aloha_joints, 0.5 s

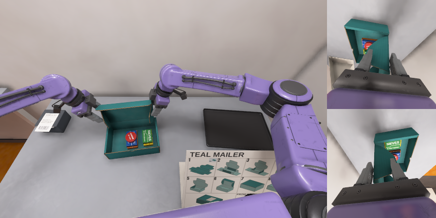R joints 88 33 85 95 -65 -76 -8, 532 -31 207, 8 34 -94, -100 2 -8, 50. L joints 111 53 56 98 -46 -67 -41, 537 212 206, 7 -34 -94, 100 -2 8, 50. Torso joints 829. Base. Head -9 53. Camera 126 -12 739, 59 -9 -80, -16 -99 0
[1.943, 0.929, 0.973, 1.714, -0.806, -1.161, -0.713, 0.54, 1.541, 0.580, 1.488, 1.651, -1.131, -1.333, -0.145, 0.53, 0.829, 0.000, 0.000, 0.000, -0.157, 0.924]

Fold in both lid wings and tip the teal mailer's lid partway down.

[1.930, 1.182, 0.824, 2.118, -1.560, -0.754, -0.505, 0.53, 1.456, 0.704, 1.356, 2.038, -1.820, -1.121, 0.193, 0.53, 0.829, 0.000, 0.000, 0.000, -0.157, 0.924]
